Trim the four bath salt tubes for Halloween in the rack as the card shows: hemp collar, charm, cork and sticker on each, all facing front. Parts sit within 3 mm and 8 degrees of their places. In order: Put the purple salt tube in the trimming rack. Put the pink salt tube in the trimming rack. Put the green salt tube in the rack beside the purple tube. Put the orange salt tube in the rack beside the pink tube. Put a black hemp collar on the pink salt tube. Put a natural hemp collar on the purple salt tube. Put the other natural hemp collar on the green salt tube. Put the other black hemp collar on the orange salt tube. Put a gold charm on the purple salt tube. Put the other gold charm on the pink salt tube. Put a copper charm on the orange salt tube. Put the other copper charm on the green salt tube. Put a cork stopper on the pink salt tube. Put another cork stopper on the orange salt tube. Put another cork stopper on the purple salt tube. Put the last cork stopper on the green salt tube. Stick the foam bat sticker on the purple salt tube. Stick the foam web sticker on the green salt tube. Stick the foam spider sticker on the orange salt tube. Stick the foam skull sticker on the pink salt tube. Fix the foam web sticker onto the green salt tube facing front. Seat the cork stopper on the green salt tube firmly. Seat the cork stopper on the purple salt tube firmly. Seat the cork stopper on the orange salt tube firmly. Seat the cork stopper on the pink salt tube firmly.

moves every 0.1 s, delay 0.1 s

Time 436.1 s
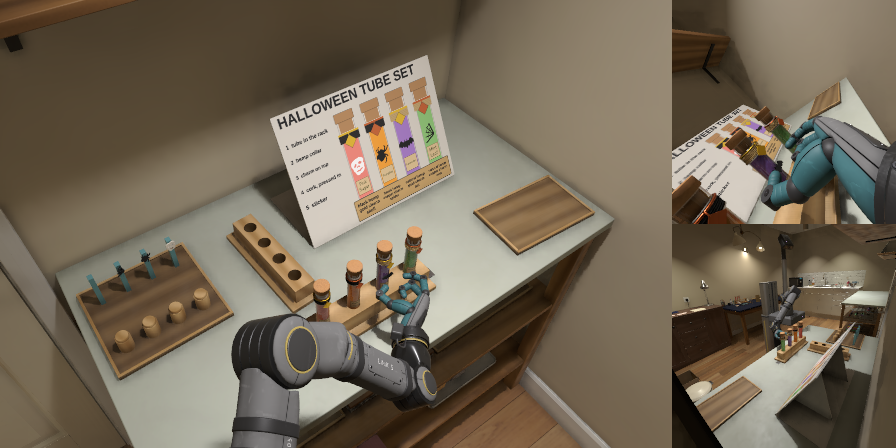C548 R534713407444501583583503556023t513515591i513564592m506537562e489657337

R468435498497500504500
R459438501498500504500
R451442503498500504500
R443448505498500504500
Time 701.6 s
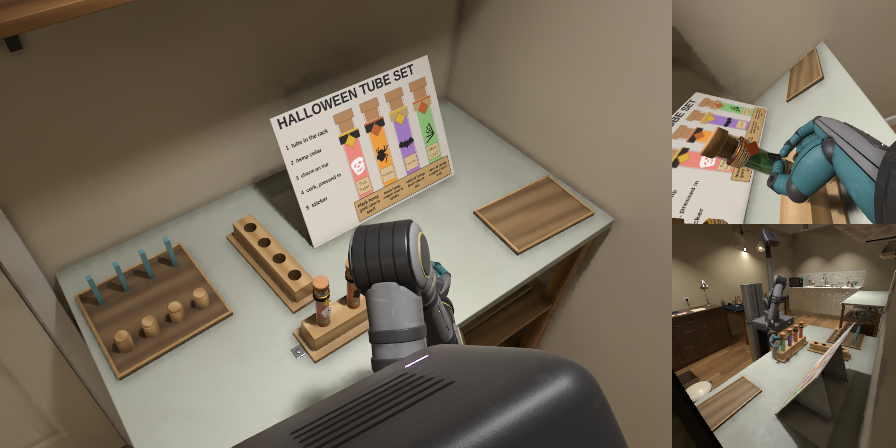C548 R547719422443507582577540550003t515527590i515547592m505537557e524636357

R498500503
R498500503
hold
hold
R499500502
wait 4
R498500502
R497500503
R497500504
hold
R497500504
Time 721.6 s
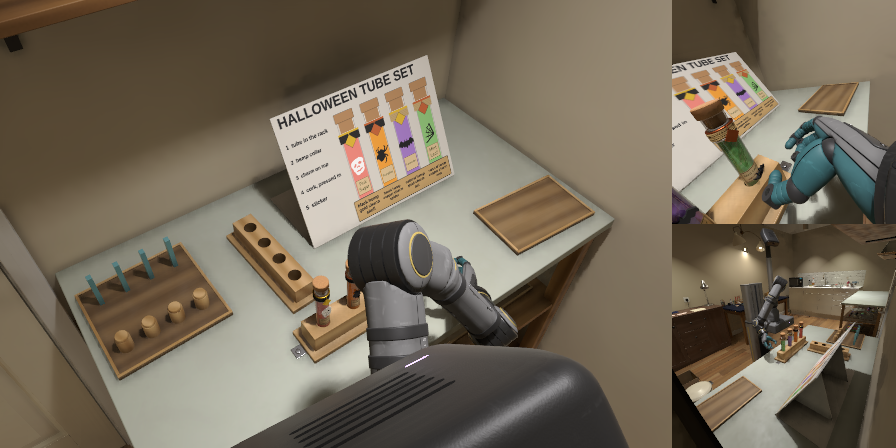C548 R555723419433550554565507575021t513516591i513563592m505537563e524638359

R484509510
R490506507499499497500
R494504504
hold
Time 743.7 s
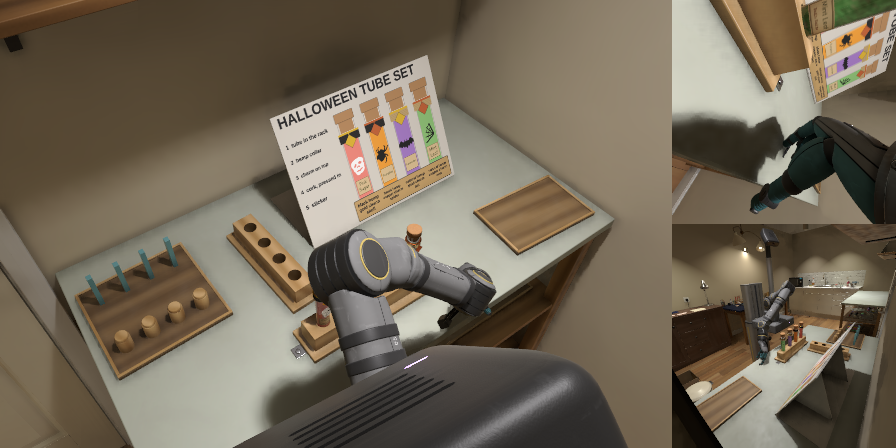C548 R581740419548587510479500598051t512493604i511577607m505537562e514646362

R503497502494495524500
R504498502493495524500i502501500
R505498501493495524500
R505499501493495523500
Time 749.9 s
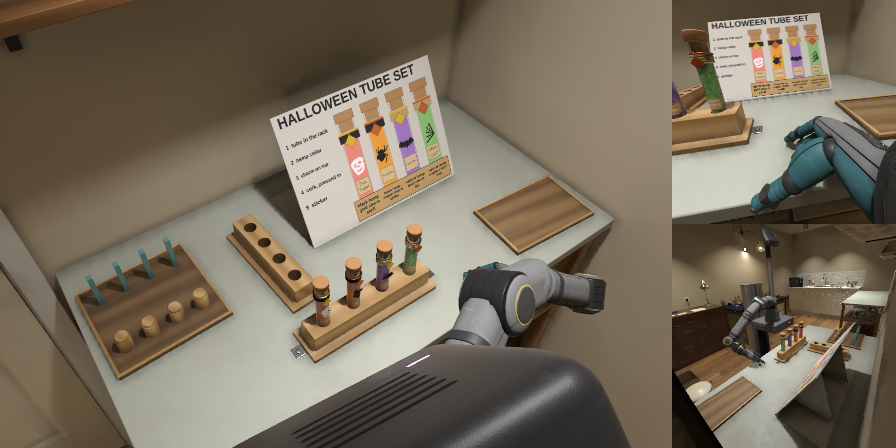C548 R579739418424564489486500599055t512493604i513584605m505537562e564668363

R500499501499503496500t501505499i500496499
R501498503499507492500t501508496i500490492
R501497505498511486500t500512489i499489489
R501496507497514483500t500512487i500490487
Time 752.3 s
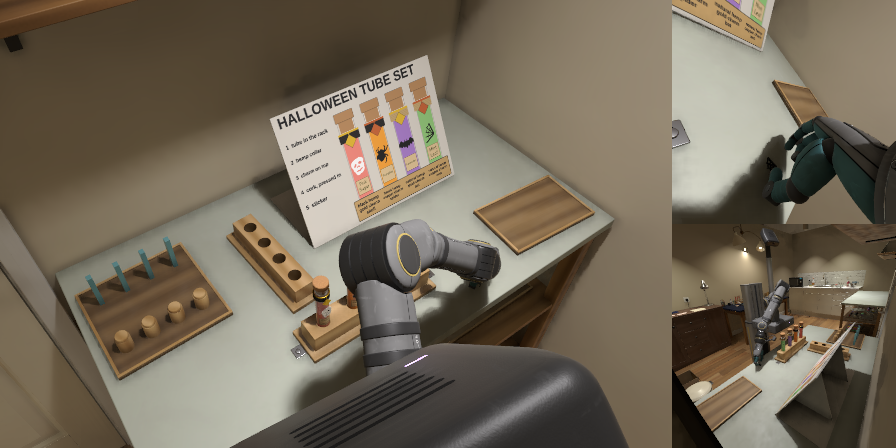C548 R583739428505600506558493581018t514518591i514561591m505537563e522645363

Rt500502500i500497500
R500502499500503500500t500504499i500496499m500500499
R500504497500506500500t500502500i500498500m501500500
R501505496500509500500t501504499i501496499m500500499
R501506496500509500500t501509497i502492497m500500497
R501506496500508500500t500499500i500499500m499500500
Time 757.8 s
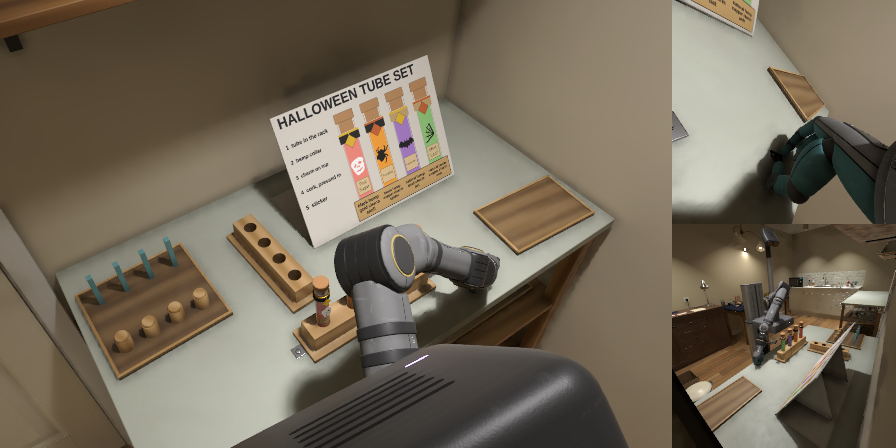C548 R584743426505600505567493573004t514526590i515548592m505537557e520647364

R502500503500489500500
R504500505500484500500
R505500507500479500500t500503499i500497499
R506500507500476500500
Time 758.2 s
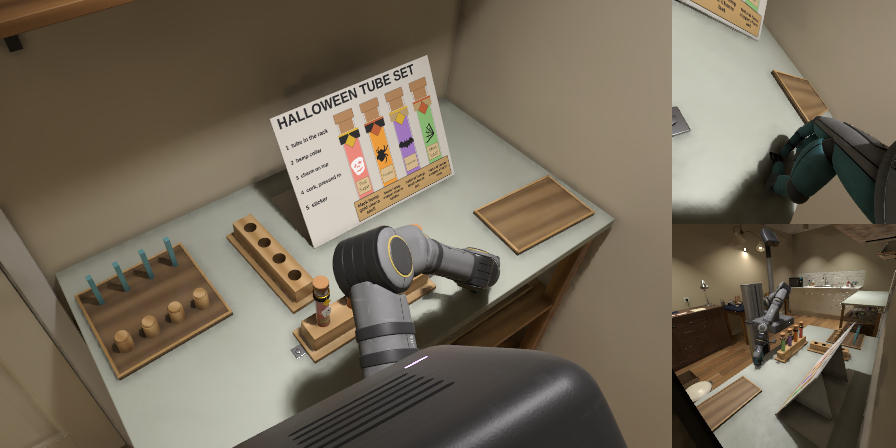C548 R584743427505600506561493579004t514526590i515548591m505537557e520649365

R506500507500474500500
R505500507500474500500e515512508
R504500506500476500500e515511507
R503500505500480500500
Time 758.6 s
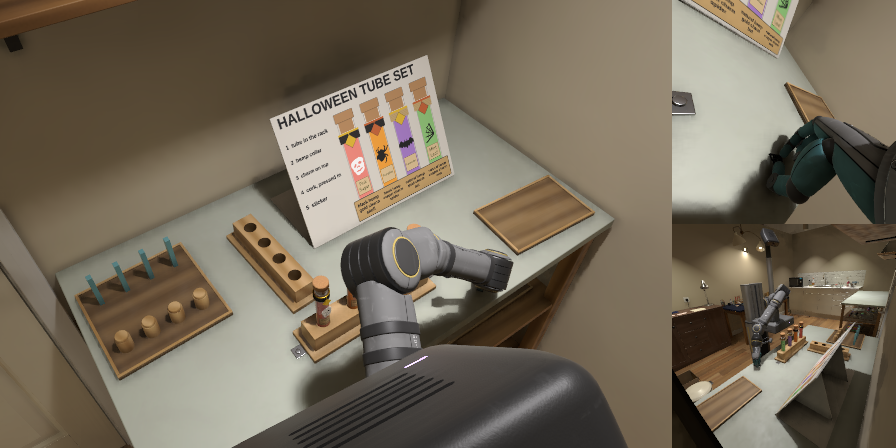C548 R586743429503600506540493592003t514526590i515547592m505537557e523652367

R502500503500486500500
hold
hold
hold
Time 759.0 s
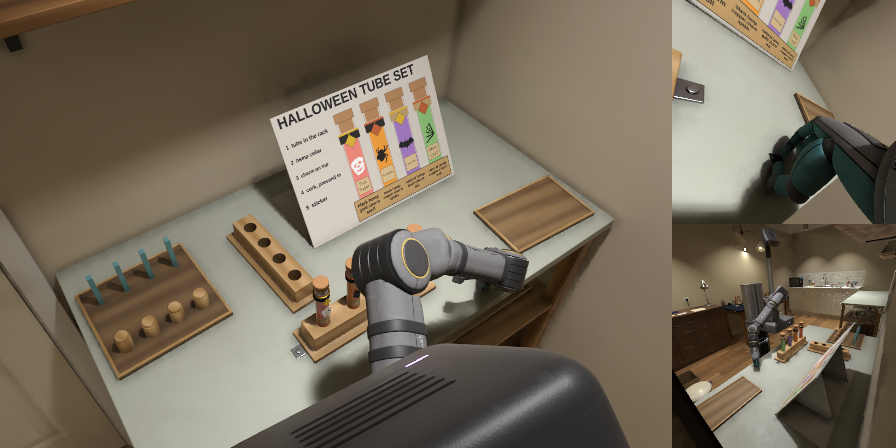C548 R587743430502600507523493597003t514526590i515547592m505537557e527654368

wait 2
Rt500501500i500499500
Rt500499500i500501500
Rt500498500i500502500
Rt500497500i500503500
Rt500497500i500504500
R500500500t500495500i499507500m500500501
Rm500500503
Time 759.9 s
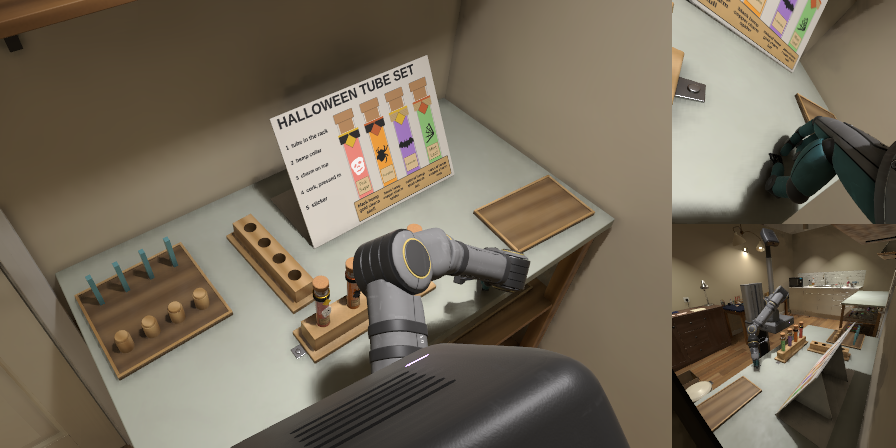C548 R587743430502600507522493597007t514523590i515550592m505537557e527654368

Rt499496501m500500504
Rm500500504
hold
R500500500
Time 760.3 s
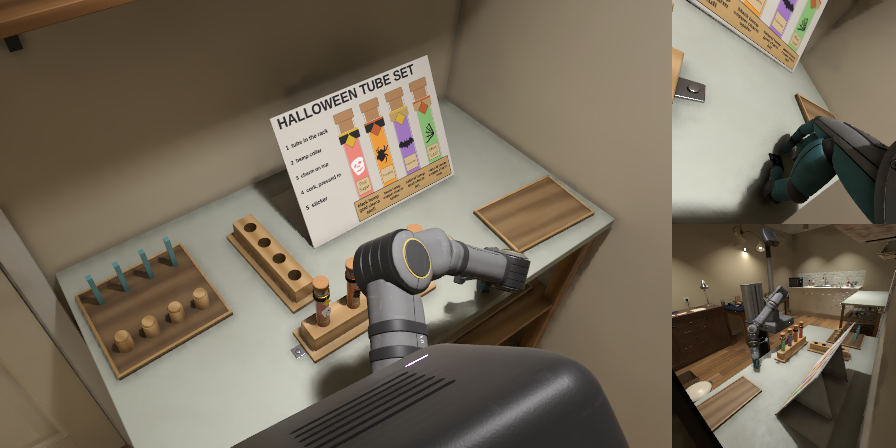C548 R587743430502600507522493597014t514519590i514556592m505536562e527654368

R500499500m500500501
Rt500500501
R500498500
hold
hold
Rt500502499
Rt501503499
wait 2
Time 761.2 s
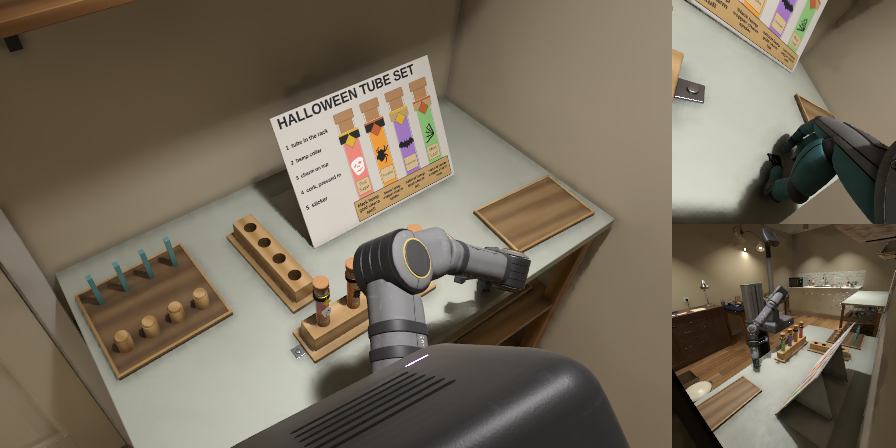C548 R587742430502600507522493597013t514520591i514556592m505536562e527654368

R497499500500499500500t500501500i500499500
R496498499t500502499i501497499m500500499
R495498499t500501500i500498500m499500500
R497498499500499500500m499500500
Rt500502499i500498499m500500498
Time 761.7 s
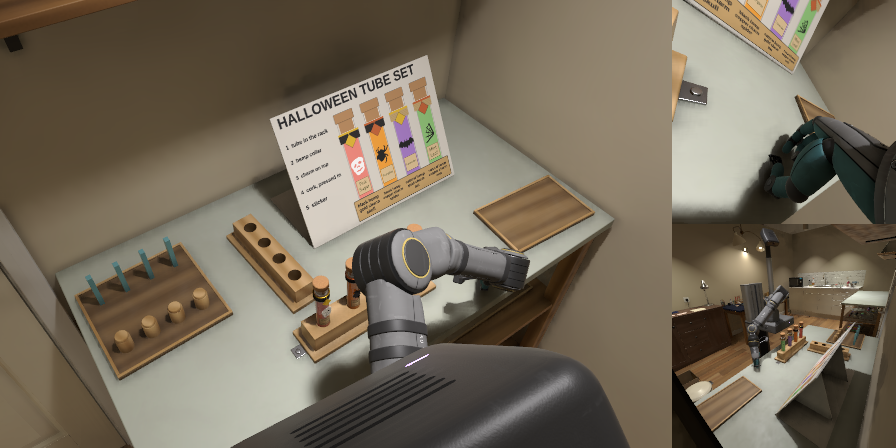C548 R586742430502600507521493597009t515523590i515554591m505536562e527653368

Rt499500500i500499500m500500501
R500500500t500502499i500497499m501500499
Rt500500501i500501501m500500502
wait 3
R500501499
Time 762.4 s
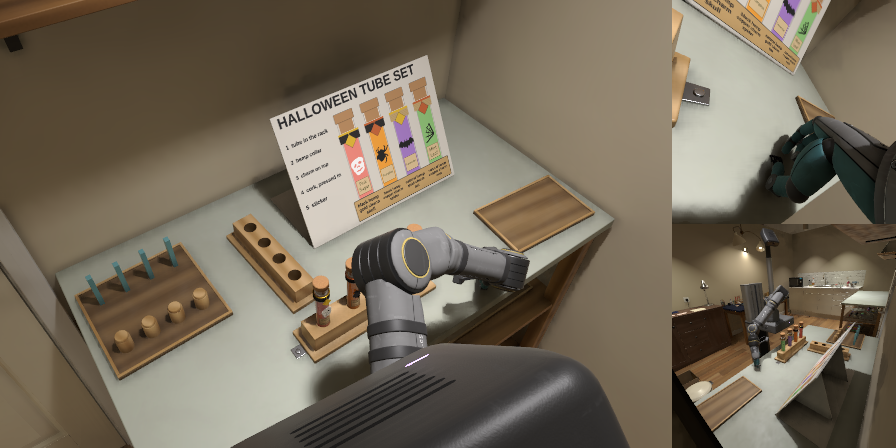C548 R586742430502600507520493598008t515525590i515553592m505536562e526653368

R501502499
R501503499
R500504499
R500504500
hold
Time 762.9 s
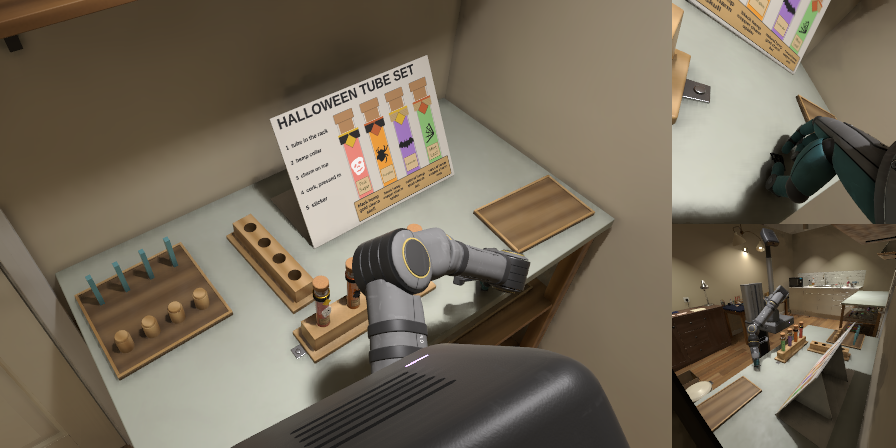C548 R586743429502600507520493598008t515525591i515554592m505536563e527654368

R500503500
hold
R500502500
R500501500
hold
Ri500500499
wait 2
Rt500504501i500496500
hold
Ri500496501
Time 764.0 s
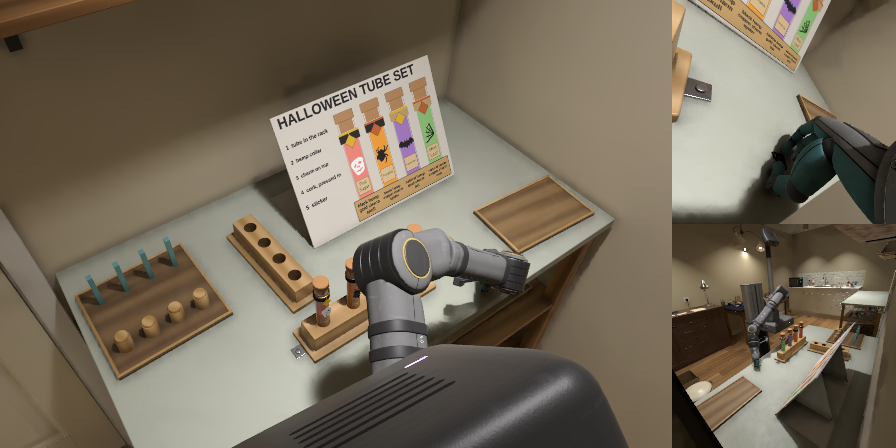C548 R586743429502600507520493598007t515526590i515553591m505536563e527654368

Ri501495500
Rt500501500i500501500
Rt500499499i500499499m500500499
R499501500t500500498i500498498m500500498
Rt500500499m500500497
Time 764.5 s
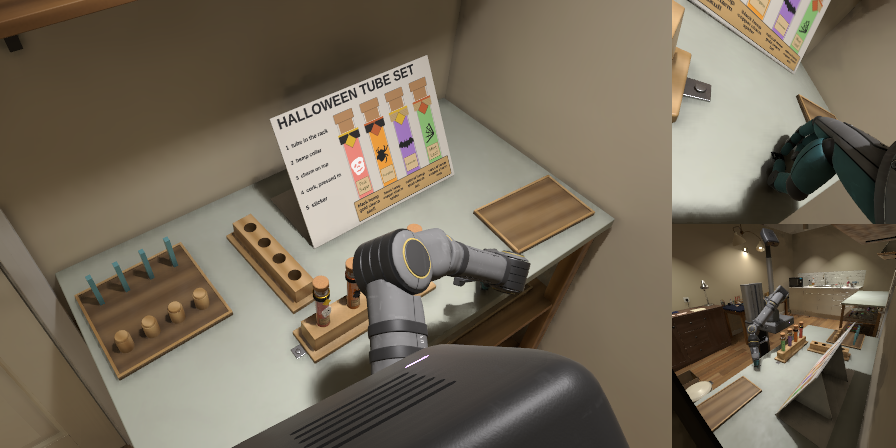C548 R586743429502600507520493598002t515529590i515551592m505536563e527654368

Ri500497499
Rt500501500m500500497
R499501500m500500497
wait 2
Rm500500499
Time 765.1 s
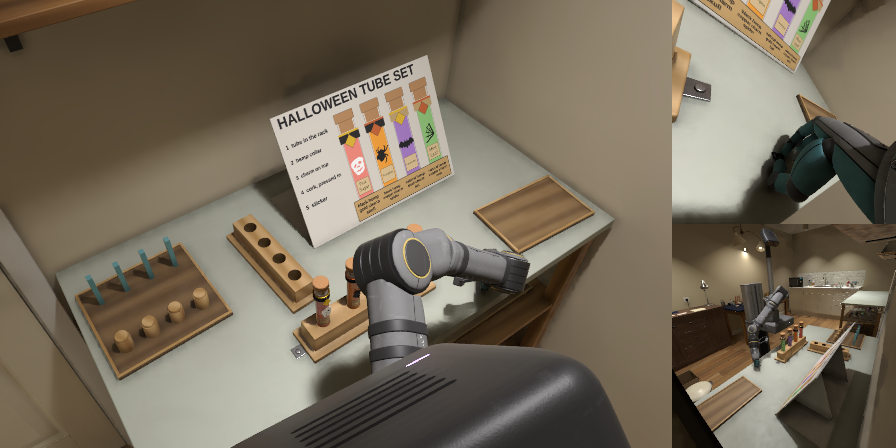C548 R586743429502600507520493598003t515528590i515550591m505536557e527654368

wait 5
R499500500
hold
hold
hold
R499499500
hold
hold
hold
hold
R500499501i500497499
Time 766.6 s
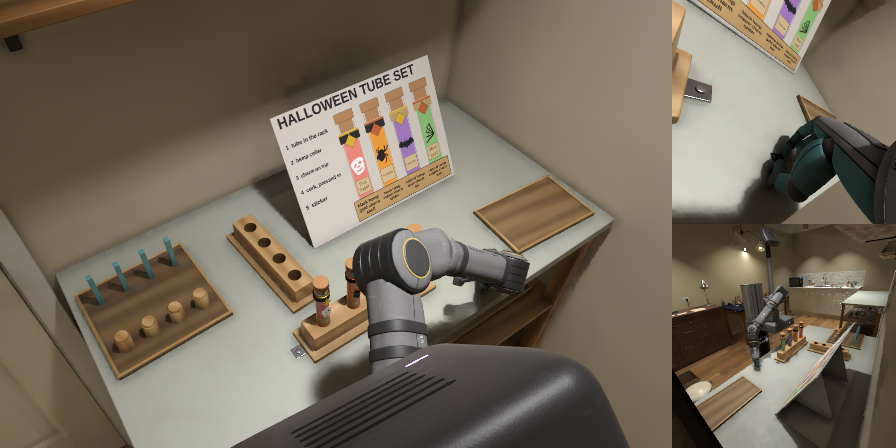C548 R586743429502600507520493598002t515528590i515550591m505536557e527654368

Ri500498500
R500498500
hold
R500498499t500502499i500497499
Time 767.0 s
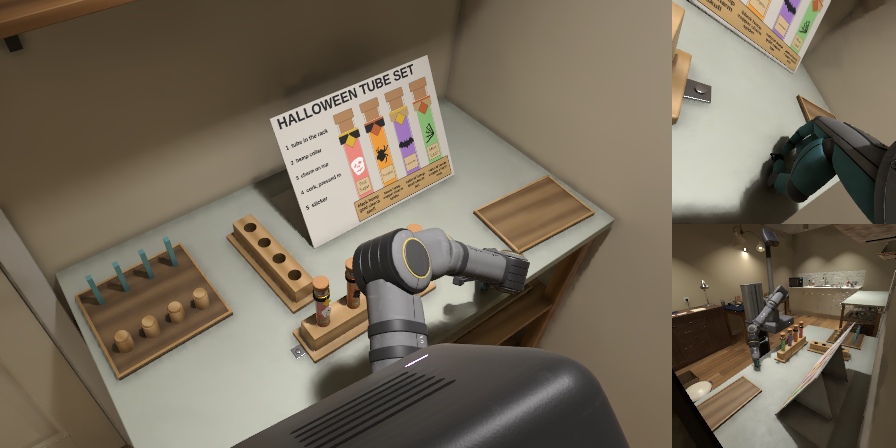C548 R586743429502600507520493598002t515528590i515549592m505536557e527654368

R500497500
R500496500
R500494500
R499493500
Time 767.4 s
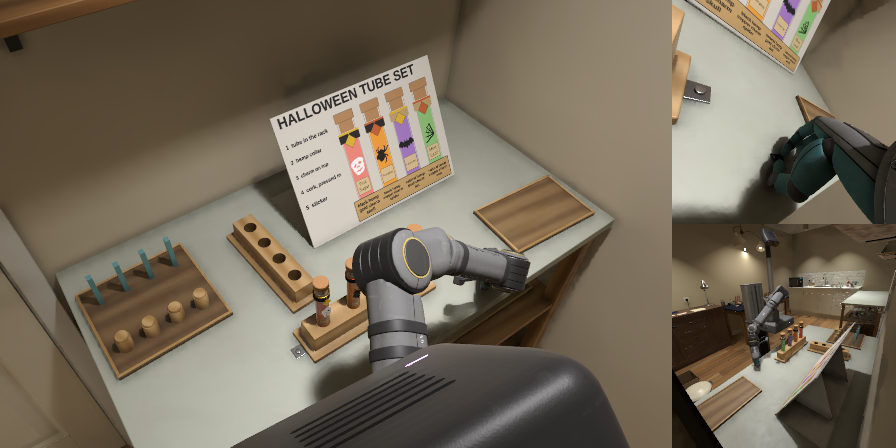C548 R586742429502600507520493598002t514528590i515549592m505536557e527653368

hold
hold
hold
hold
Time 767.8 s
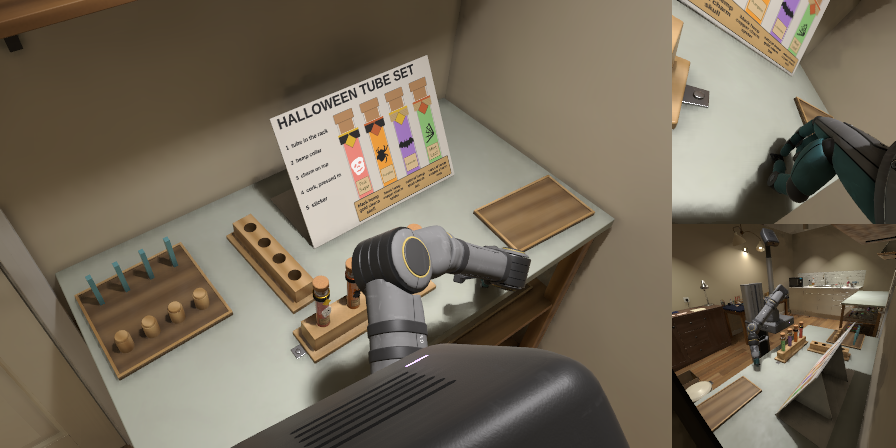C548 R586741429502600507520493598002t514528590i515549592m505536557e526652367

R500496499502502504500
R500493498503504507500
R499491497504506510500
R498490497504507512500
R498489496504507513500
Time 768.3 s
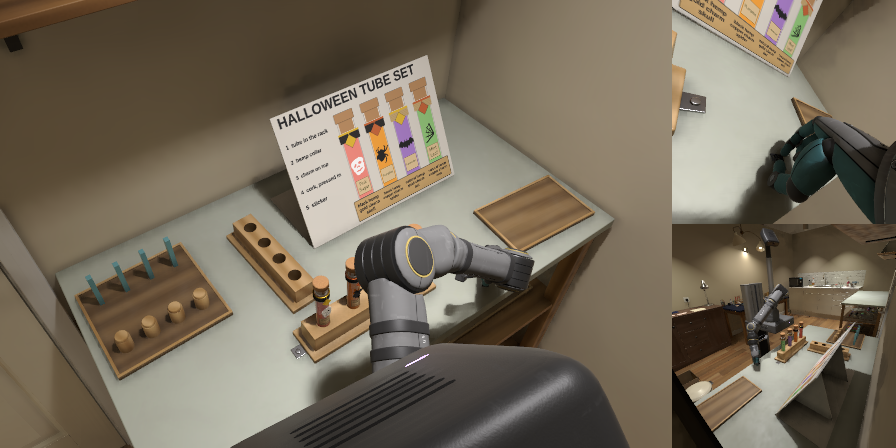C548 R586739429497600509524492597002t514528590i515549592m505536557e528651367

R498488495505508514500
R497487495505508514500
R496488494505509514500
R495488493505509515500
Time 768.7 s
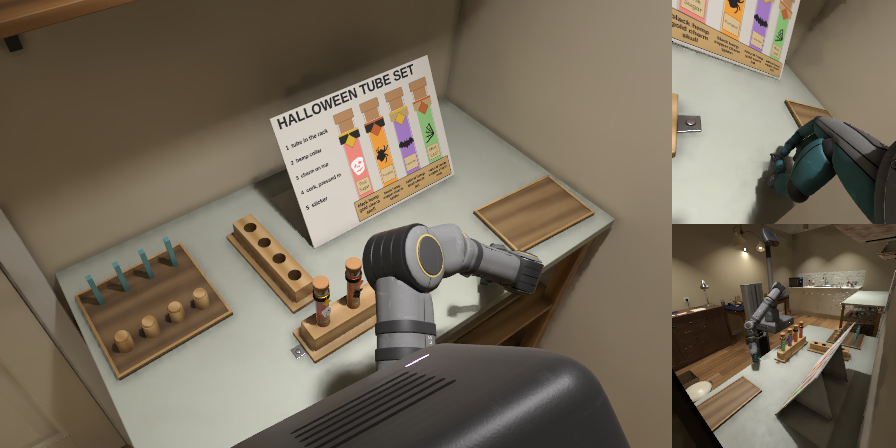C548 R585736428484598515532491594002t514528590i515549592m505536557e530647365

R494487493506509516500
R493485492506509516500
R493484492506510517500
R490485491506510517500
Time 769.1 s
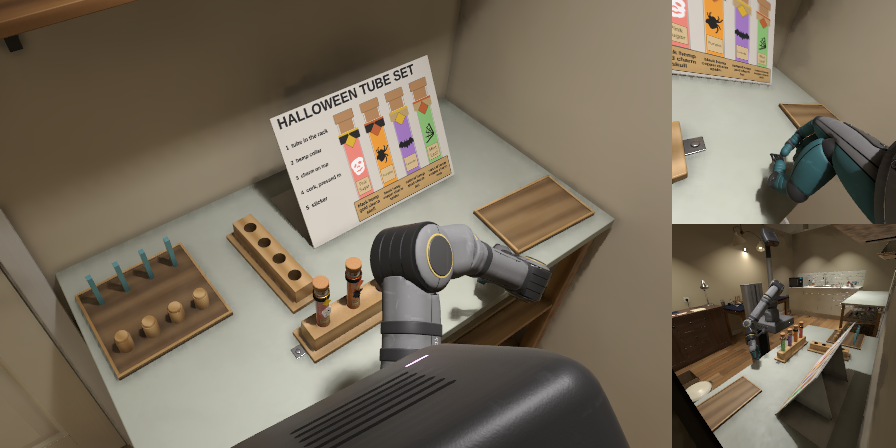C548 R583732426471593522543492590002t514528590i515549592m505536557e532643363

R488485490506510518500
R486486489507510518500e501486490
R485485488507511519500e500486489
R483486488507511520500
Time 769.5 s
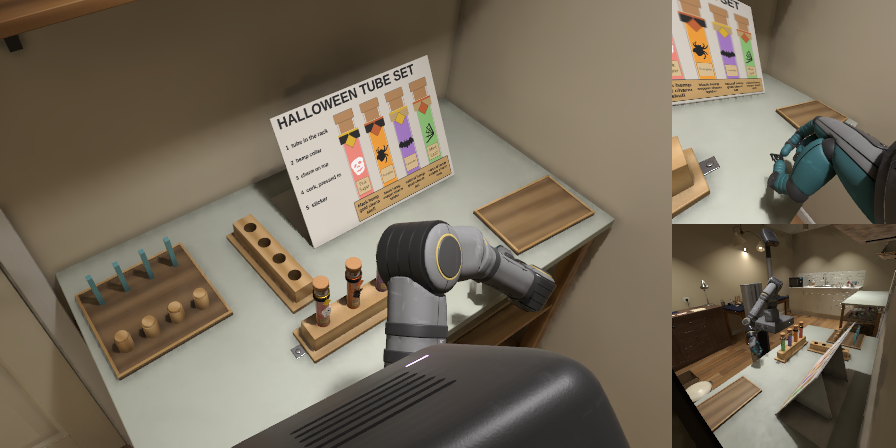C548 R579727423457585532553495585002t514528590i515549592m505536557e534639360

R481486487507512520500
R481487487507511520500
R481488487507512520500
R481490488507511520500
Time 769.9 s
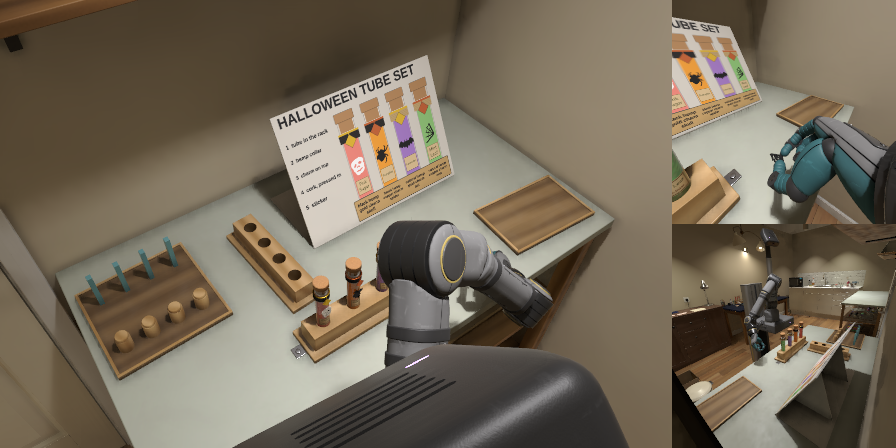C548 R574723420447574542562500578002t514528590i515549592m505536557e534634356

R480492488507512520500
R479494489507512521500
R479496489508512521500
R480497490508512522500
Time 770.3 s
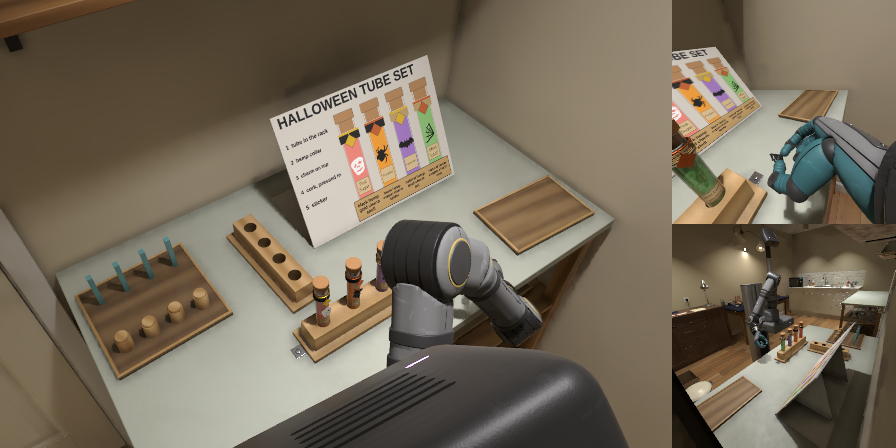C548 R567719416439556556572510569002t514528590i515549592m505536557e534631353

R481498491508512522500
R481499493507512521500
R480500494507512520500
R480501496506510517500
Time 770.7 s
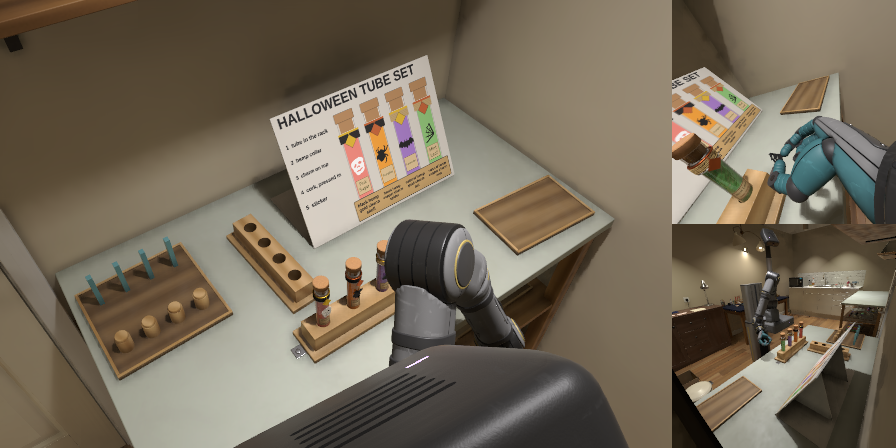C548 R561718414436537568577521561002t514528590i515548592m505536557e535630352

R482501498506509515500
R484502501505507513500
R486502503504506511500
R488502505503505509500
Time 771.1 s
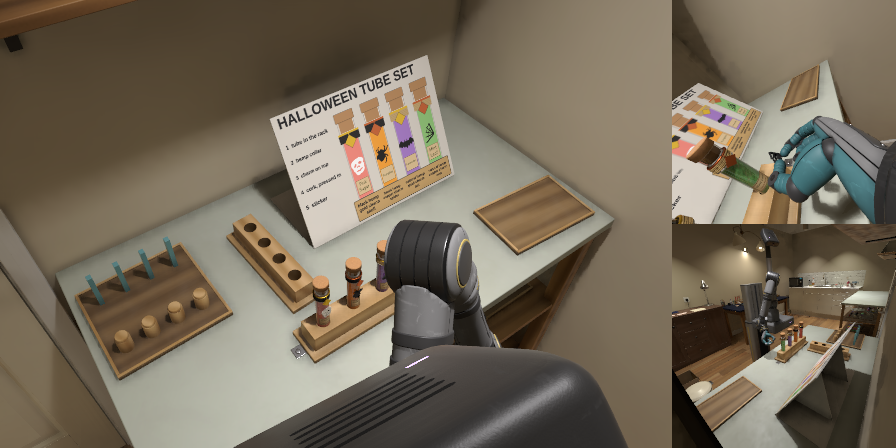C548 R556718413439521576578531554001t514528590i515548592m505536557e534630352

R489502506503505508500t501502500
R490502507502505507500
R491501507502504507500
R492501508502503506500i500497499e494504505
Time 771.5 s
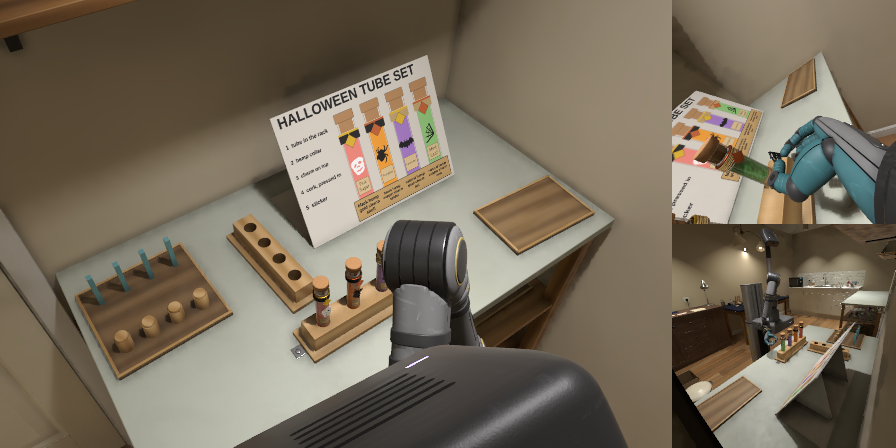C548 R552718415441513580578536551001t515528590i515548592m505536557e533632354

R493501509502503505500
R494501509502503504500
R494501510
R495501509501502502500
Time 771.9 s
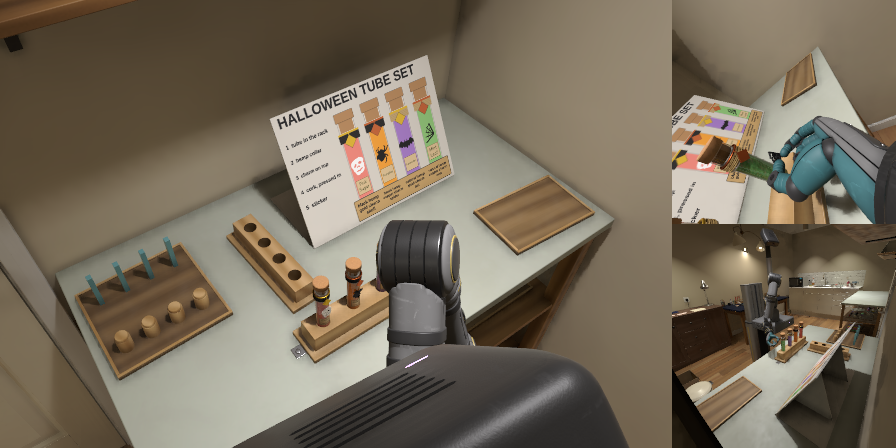C548 R550718417443508582577540549002t515528591i515548592m505536557e532633355

R495501508500501502500
hold
hold
R499500502500500500500
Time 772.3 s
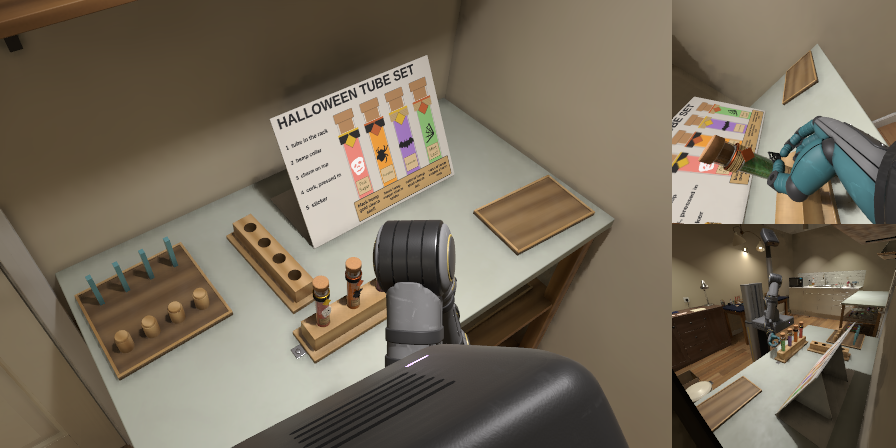C548 R549718420444506583577541549002t515528591i515548592m505536557e531633355

hold
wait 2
R500500500
R499502500501500499500
R498504500501500498500
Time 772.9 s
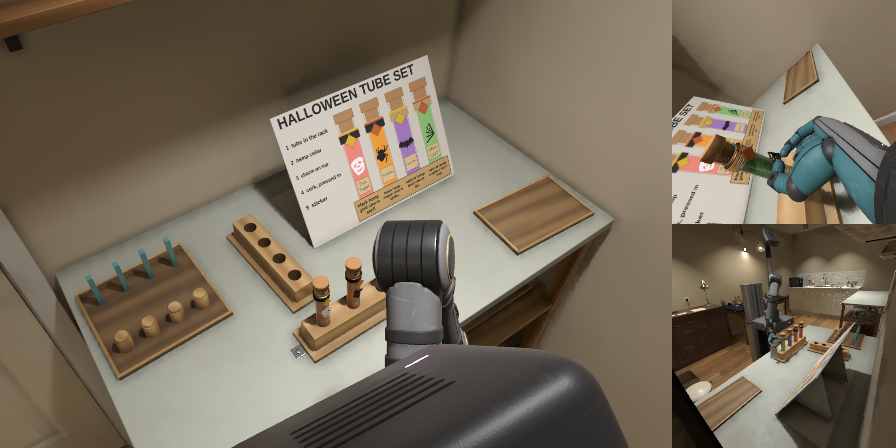C548 R549719420444506583577541549002t515528591i515548592m505536557e531633355

R497504502
R496503503
R496501504
R496500505
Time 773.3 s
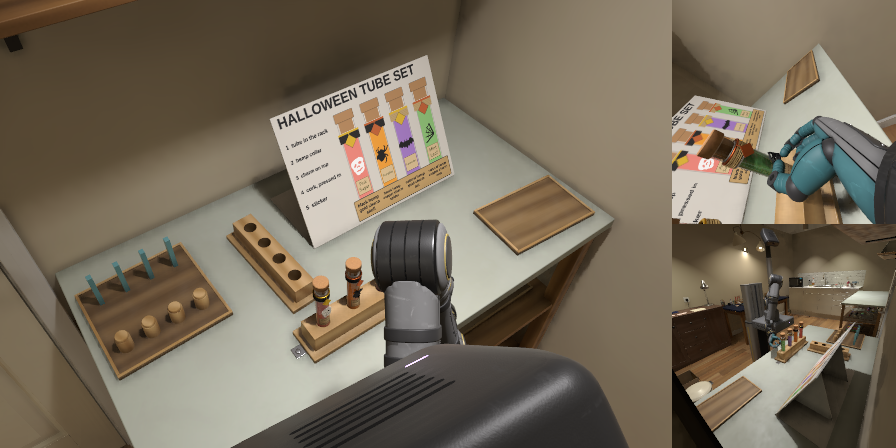C548 R548720420444506583578540549002t515528591i515548592m505536557e531635356

R497500505
R497500505
R498500504
R498500503
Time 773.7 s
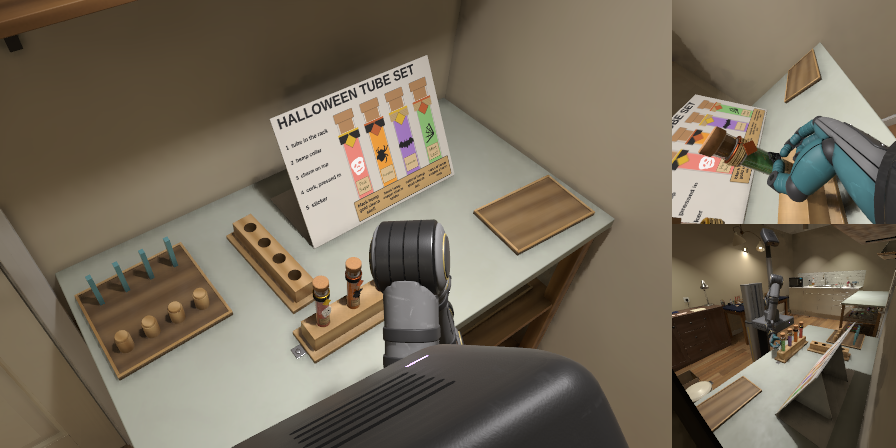C548 R547720422444506583578540549002t515528591i515548592m505536557e530635357

R498500503
hold
R498500502
hold
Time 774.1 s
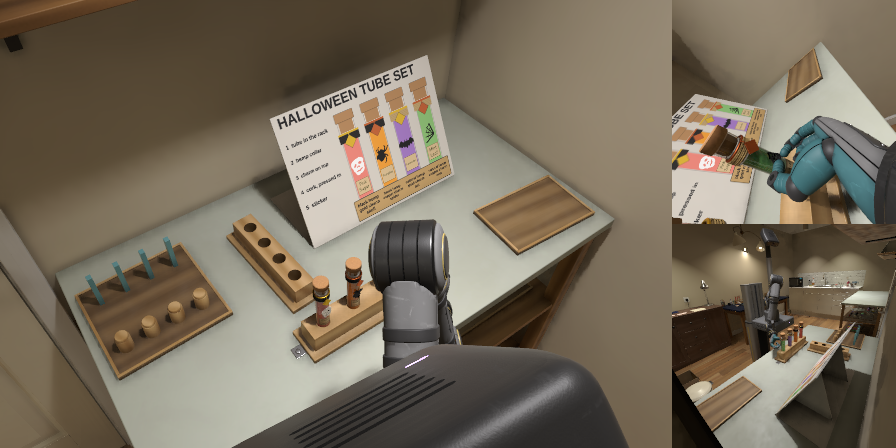C548 R546720422445506583578540549002t515528591i515548592m505536557e530635357

R498500502
R498499503
hold
R500500500
hold
R500500500
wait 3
R499499501
R499499503
R497500504
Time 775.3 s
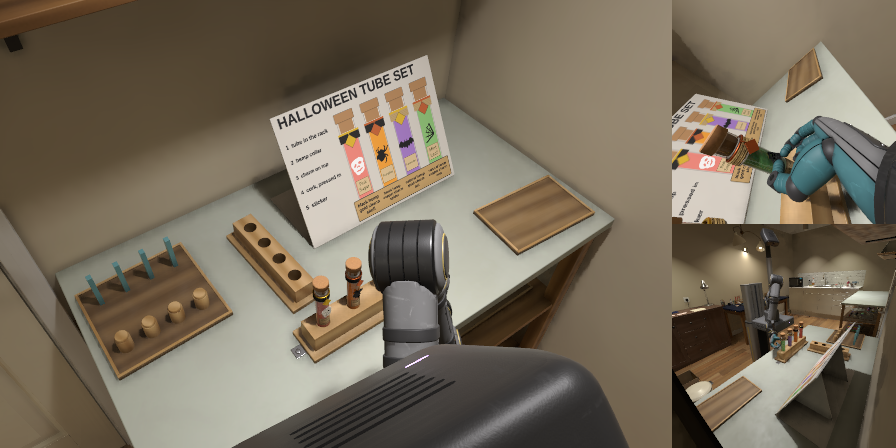C548 R546720422444506583578540549002t515528591i515548592m505536557e530635357

R496500506
hold
hold
hold
